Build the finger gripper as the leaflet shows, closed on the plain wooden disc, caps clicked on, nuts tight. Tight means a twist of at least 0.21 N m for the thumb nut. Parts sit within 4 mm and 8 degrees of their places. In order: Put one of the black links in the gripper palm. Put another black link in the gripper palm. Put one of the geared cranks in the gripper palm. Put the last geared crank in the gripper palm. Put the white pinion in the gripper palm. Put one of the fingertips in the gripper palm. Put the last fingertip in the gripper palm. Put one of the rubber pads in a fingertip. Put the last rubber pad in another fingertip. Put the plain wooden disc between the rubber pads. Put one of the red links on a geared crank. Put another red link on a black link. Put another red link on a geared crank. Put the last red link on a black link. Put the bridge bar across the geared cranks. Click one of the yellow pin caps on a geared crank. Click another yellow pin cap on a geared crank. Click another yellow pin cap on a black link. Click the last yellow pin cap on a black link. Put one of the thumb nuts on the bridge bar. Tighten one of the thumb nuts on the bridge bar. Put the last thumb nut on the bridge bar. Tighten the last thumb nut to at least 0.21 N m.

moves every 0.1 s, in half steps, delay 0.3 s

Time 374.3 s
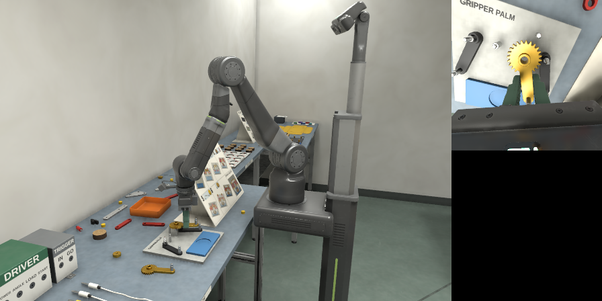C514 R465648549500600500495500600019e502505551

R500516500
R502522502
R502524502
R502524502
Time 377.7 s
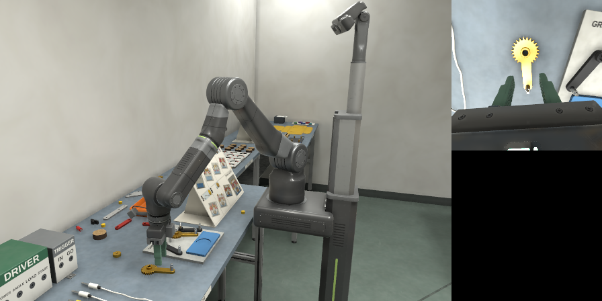C514 R450652495500600500511500599041e502522523

R502504502
hold
R502498502500500500460
R502498502500500500460
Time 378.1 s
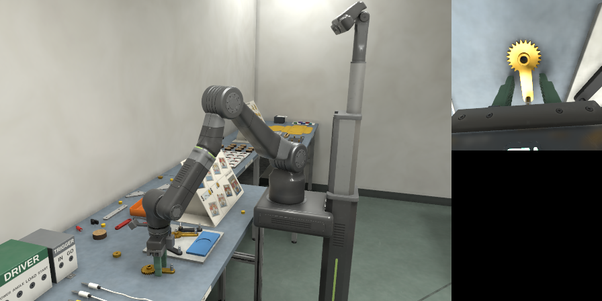C514 R450661495500600500512500599041e500528520

R502498502500500500460
R502498502500500500469
hold
hold
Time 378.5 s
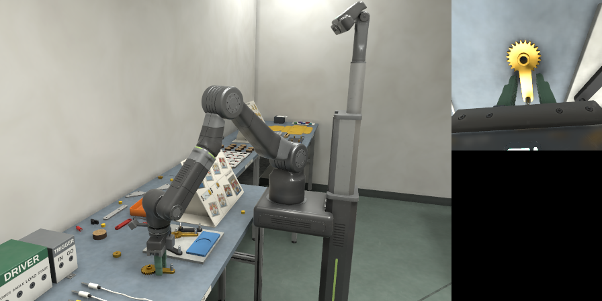C514 R450661495500600500512500599021e500527520

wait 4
R502466502
R503432510500504500500
R507408534500516500500
R515408561500528500500
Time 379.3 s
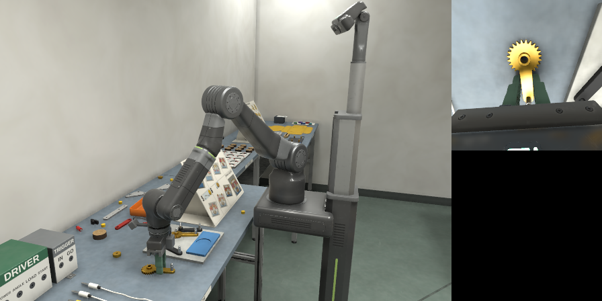C514 R450660495500600500512500599019e500527520

R522434590500540500500
R526468610500548500500
R526500616500552500500
R526520608502548500500
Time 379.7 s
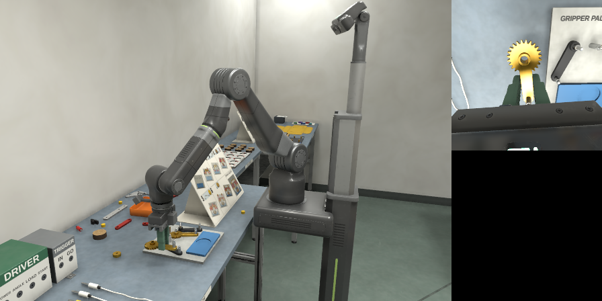C514 R452642505500600500527500596019e505514529

R519536575502532500500
R511540537500516502500
R505526514500506502500
R502506504500502500500
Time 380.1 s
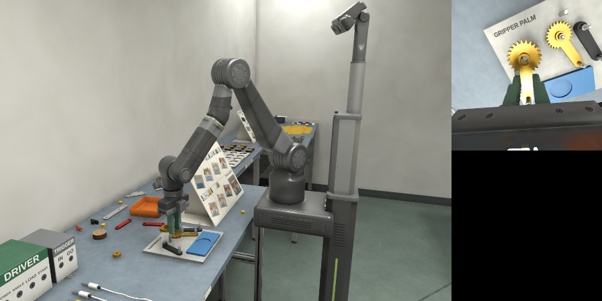C514 R458643528500600500560500580019e506506541

R502496502
hold
hold
R502500500
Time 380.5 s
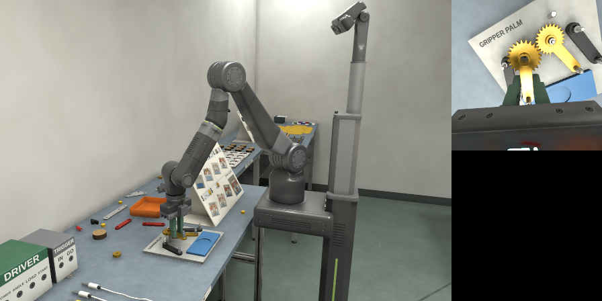C514 R458648531500600500564500577019e503509541

R502504500
R502512500
R502520500
R502524502
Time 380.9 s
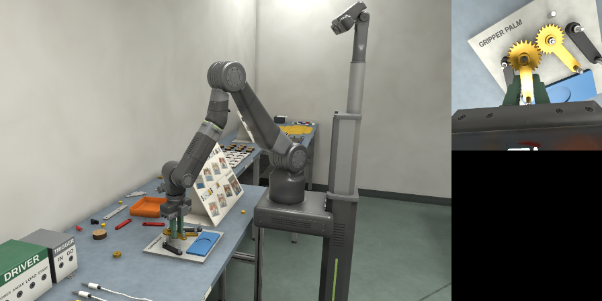C514 R458648531500600500564500577019e503509541

R502526502
R502524502
R502522502500500500510
R502512502500500500506
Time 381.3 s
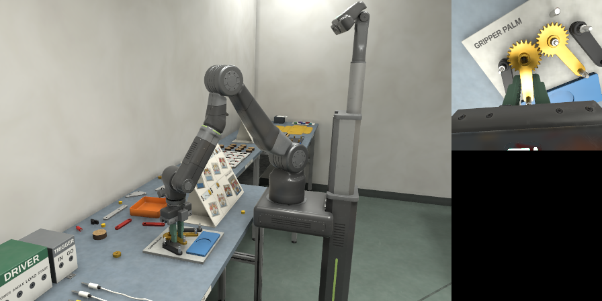C514 R458654531500600500564500577020e500512540

hold
hold
hold
hold
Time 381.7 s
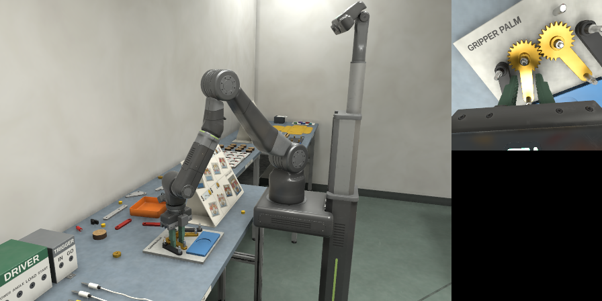C514 R458658531501600500564500577029e497515538

hold
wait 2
R502464502
R502426502
R505398506
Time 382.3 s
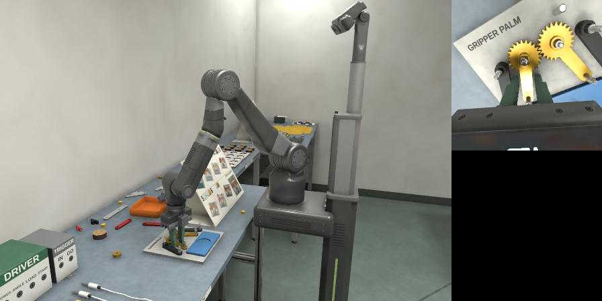C514 R458658531500600500564500577025e498515538

R505384510500500500503
R508376517
R512376525500500500514
R519380534
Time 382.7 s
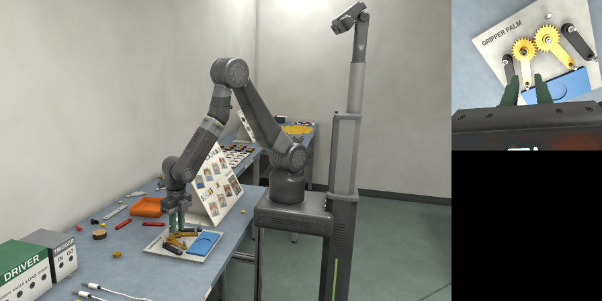C514 R459641532500600500564500577025e505506543

R524384546502500500500
R533390559502498500500
R542400569502492500500
R551414580502480502500
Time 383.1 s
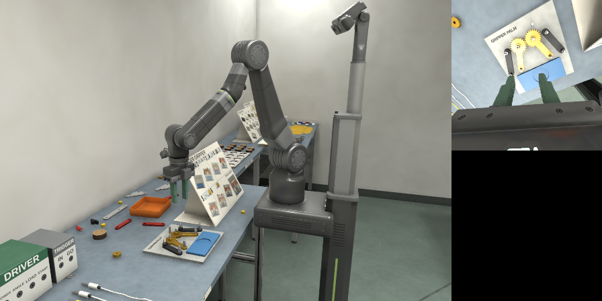C514 R462614538500600499564501577039e522491556

R556426589505468506500
R561440597505460508500
R565454601505456508500
R569466604505454510500
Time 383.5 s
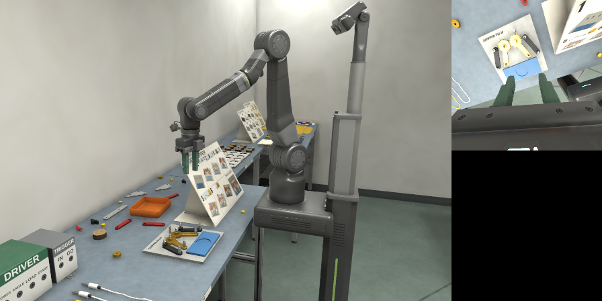C514 R471593554498600500555501584039e543482571

R570476606505454510500
R570486608505452510500
R568494608503452510500
R565498603503456510500
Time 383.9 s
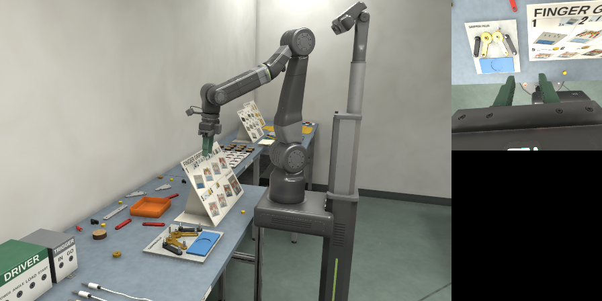C514 R486583576490599501524501597039e568479583

R561500599503458508500
R555502596501458508500
R550502592501460508500
R548502592501462506500
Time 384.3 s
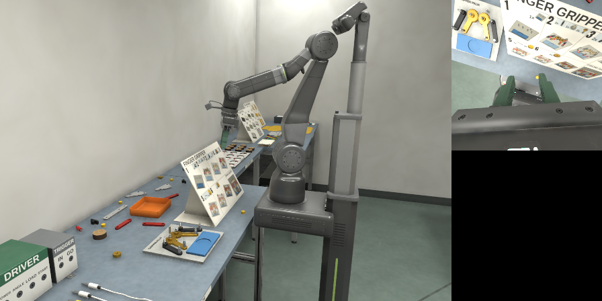C514 R501582599482598497490501599039e590482583

R546502594499462506500
R545504596499462506500
R545508602499460506500
R546512612497456506500
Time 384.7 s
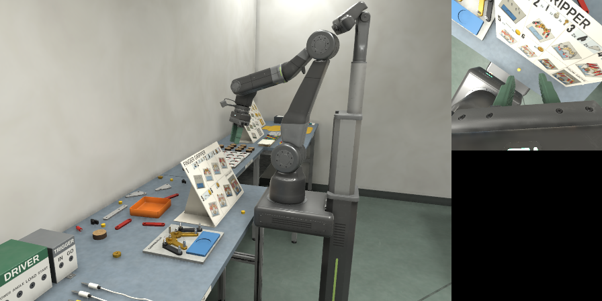C514 R512582618478597490460501592039e588483570

R543522621495454507500
R537532623493454507500
R525546620492454505500
R512558617494456505500
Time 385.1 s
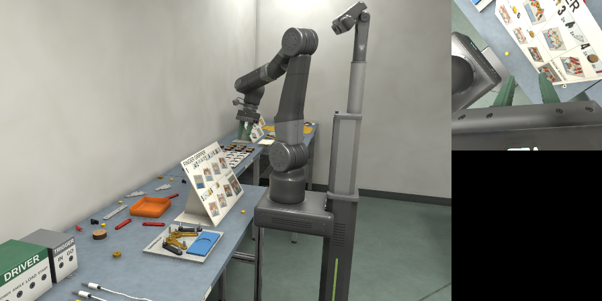C514 R522583641477595479434500575039e569479577

R497574607496466502500
R482586594496476502500
R470598575498486502500
R463610557
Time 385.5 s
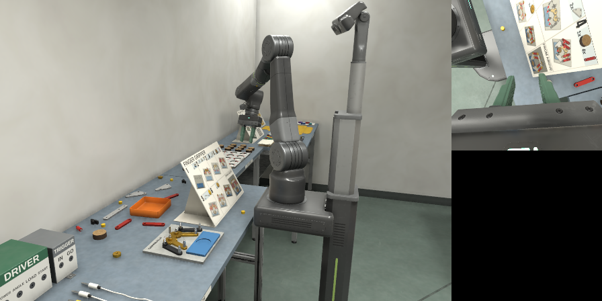C514 R527594667482593467413500549039e553483608

R463618539
R466624527
R476622518
R483618510
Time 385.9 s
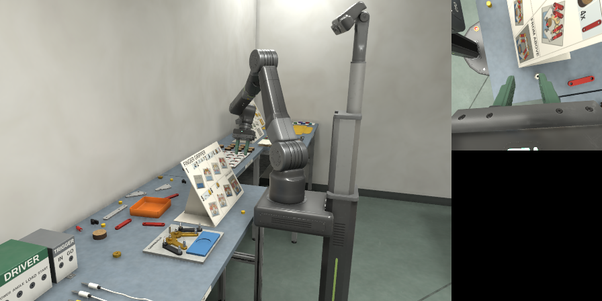C514 R520616682484592463409500541039e543495635

R490602503
R496582500
R500550498
R500520498
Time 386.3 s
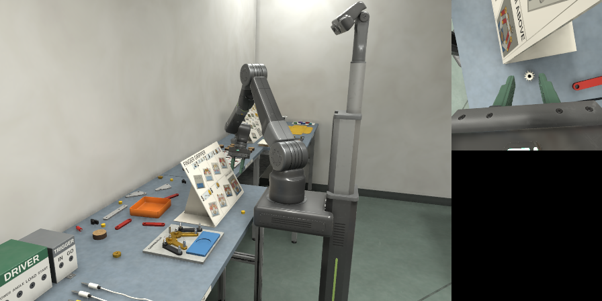C514 R515641686484592463409500541039e533510651

hold
hold
hold
hold
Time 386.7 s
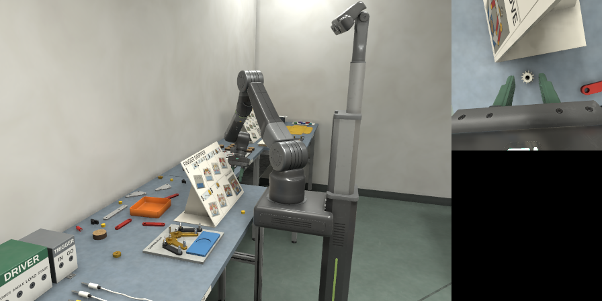C514 R515651686484592464409500541039e530518657

hold
R501498494
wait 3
R500516500
R498530500500498500500
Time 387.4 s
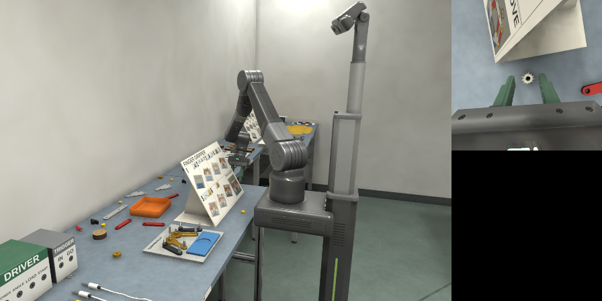C514 R515651685484592464409500541039e530517657

R498532498
R500524498
R502512498502500500500
hold
hold
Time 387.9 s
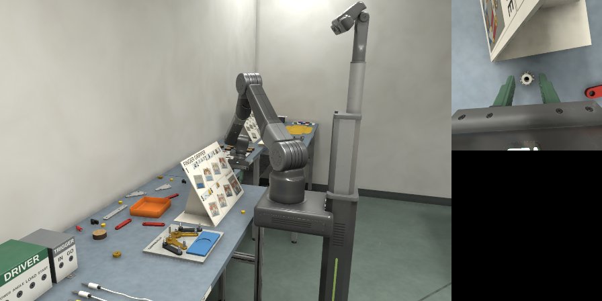C514 R514656686484592464409500541039e529521660

R502498498500500500460
hold
hold
hold
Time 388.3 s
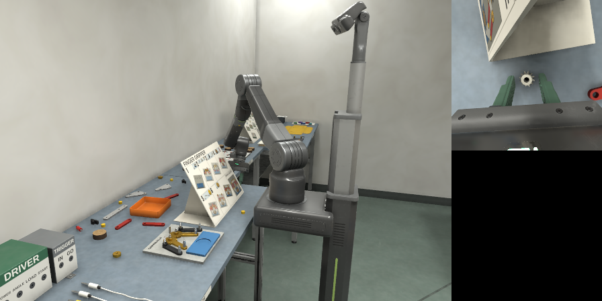C514 R514657686484592464409500541039e528522660

hold
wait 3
R498464502
R493430511
R475418536
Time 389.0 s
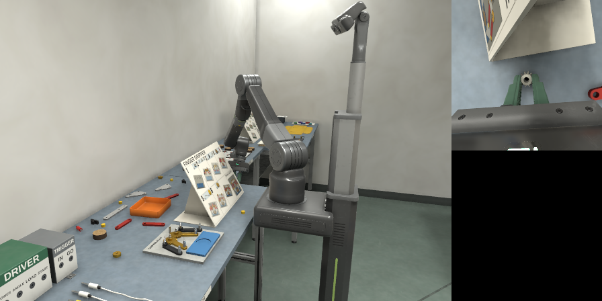C514 R515657686484592464409500541017e528522660

R453428564
R431454582
R413482586500502500500
R398498573500516500500
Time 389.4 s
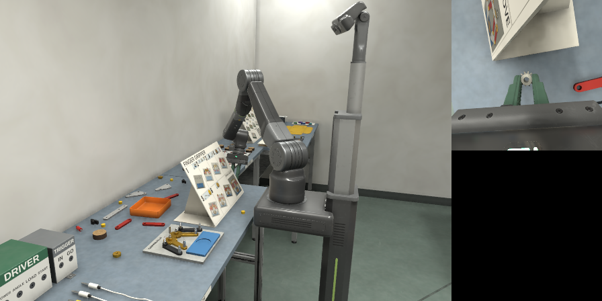C514 R512646690484592465409500541017e530516656

R386500552500532502500
R378498525502540502500
R373498499502542502500
R375500473500542502500
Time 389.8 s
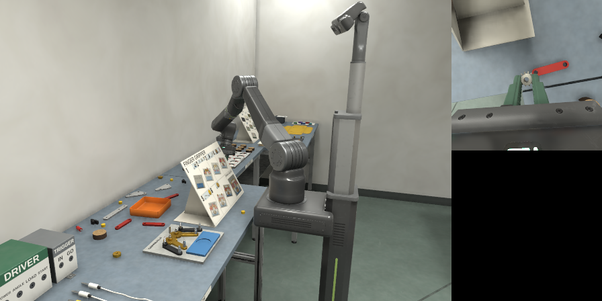C514 R494640708483592465411501545017e523525660

R381500452500542500500
R388498436500542500500
R393498423502542502500
R402498414502542502500
